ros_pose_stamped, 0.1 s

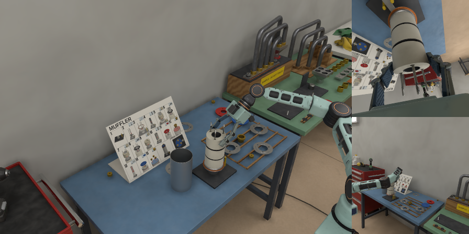R 647 70 231, 22 66 -72, -95 31 -1, 91. Base. Camera -68 1009 1144, 60 -57 -57, -69 -73 0
pose: {position: {x: 0.6472, y: 0.0695, z: 0.2312}, orientation: {x: -0.546, y: 0.750, z: 0.217, w: 0.303}}
gripper: {position: 0.0906}
base: {forward: 0.0000, left: 0.0000, turn_left: 0.000}

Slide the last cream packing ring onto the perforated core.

pose: {position: {x: 0.6470, y: 0.0685, z: 0.2317}, orientation: {x: -0.547, y: 0.751, z: 0.214, w: 0.301}}
gripper: {position: 0.1188}
base: {forward: 0.0002, left: -0.0001, turn_left: 0.000}
